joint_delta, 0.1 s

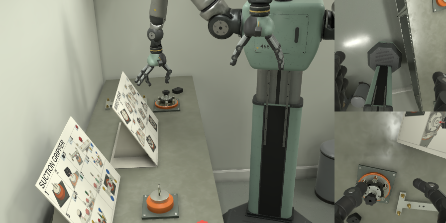R joints -10 145 -102 134 17 13 138, 19 -562 187, 0 0 -100, 58 -82 0, 69, tips 0 -45 145, 23 103 129, 0 42 147, -23 103 129. L joints 147 -4 -121 85 -60 60 -91, 482 -55 452, 0 0 -100, 0 -100 0, 126, tips 0 76 145, 23 -74 147, 0 -74 147, -23 -74 147. Torso joints 822. Base. Camera 1693 52 826, -86 -30 -41, -30 95 -5

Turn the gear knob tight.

done
